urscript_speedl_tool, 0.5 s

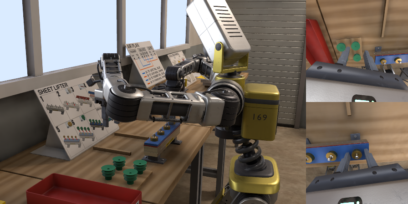R 92 425 1411, 0 100 1, 22 -1 98, 43. L -140 346 1122, 0 100 0, 63 0 77, 43. Base. Camera 526, 0 24 97, 100 -2 0

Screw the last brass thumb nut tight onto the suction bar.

speedl(in_tool([-0.001, -0.002, 0.000, -0.01, 0.01, -2.18]), a=5) # right
rq_move(154) # right
speedl(in_tool([0.000, 0.000, 0.000, 0.00, 0.00, 0.00]), a=5) # left
rq_move(156) # left
set_base([0.000, 0.000, 0.000])
